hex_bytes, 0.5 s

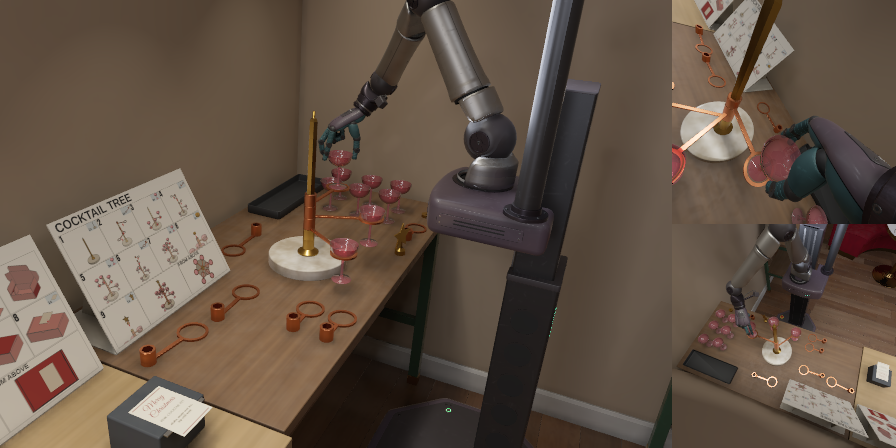R 43 502 1623, 1 100 -3, -99 0 -16, 69, tips 15 8 125, 23 95 127, 6 88 125, -10 43 56, -22 42 51. Base. Camera 775, 2 41 91, 100 -6 0

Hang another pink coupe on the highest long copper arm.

8018008D58008008006FD800800800800800800800800800800800800800800800800800800
